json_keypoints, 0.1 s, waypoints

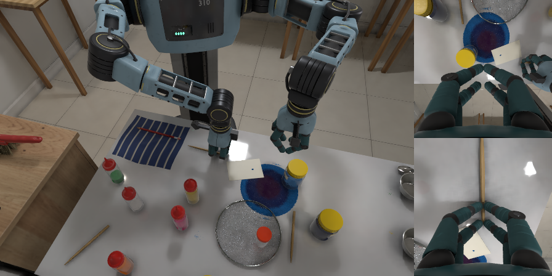R 450 36 15, 0 0 -100, -90 43 0, 0, tips 19 -8 131, 19 9 131, -19 9 131, -19 -8 131. L 556 193 178, 0 0 -100, -40 -92 0, 0, tips 19 8 131, 19 -7 130, -19 -11 131, -19 11 131. Base. Camera 916 -40 735, -59 4 -80, 13 99 -4
{"right": {"points": [449.7, 35.9, 135.4, 458.7, 31.6, 15.4, 440.4, 40.3, 15.5], "thumb": [18.7, -7.8, 130.7], "index": [18.6, 8.6, 130.8], "middle": [-18.6, 8.6, 130.9], "ring": [-18.6, -8.1, 130.7]}, "left": {"points": [556.2, 193.7, 298.1, 551.7, 184.2, 178.1, 559.7, 202.5, 178.0], "thumb": [18.6, 8.1, 131.2], "index": [18.6, -6.8, 130.1], "middle": [-18.6, -10.8, 131.1], "ring": [-18.6, 10.6, 131.1]}, "base": [0.0, 0.0, 0.000]}

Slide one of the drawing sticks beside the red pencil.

{"right": {"points": [450.0, 36.0, 134.8, 459.0, 32.1, 14.8, 441.0, 40.7, 14.8], "thumb": [18.7, -7.1, 130.8], "index": [18.6, 7.3, 130.8], "middle": [-18.6, 7.3, 130.8], "ring": [-18.6, -7.2, 130.8]}, "left": {"points": [556.1, 192.8, 298.2, 551.5, 183.2, 178.2, 559.7, 201.9, 178.1], "thumb": [18.6, 8.5, 130.9], "index": [18.6, -5.5, 130.0], "middle": [-18.6, -10.9, 131.2], "ring": [-18.6, 10.9, 131.2]}}
